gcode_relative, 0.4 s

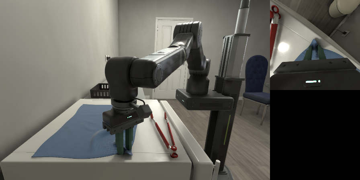R 540 580 864, 0 0 -100, 76 65 0, 20. Camera 515 920 1124, -1 -97 -24, -100 1 1

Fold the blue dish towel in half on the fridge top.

G91 G1 X2.3 Y-2.0 Z-0.1 A0.2 B-0.1 C0.2 S6.3
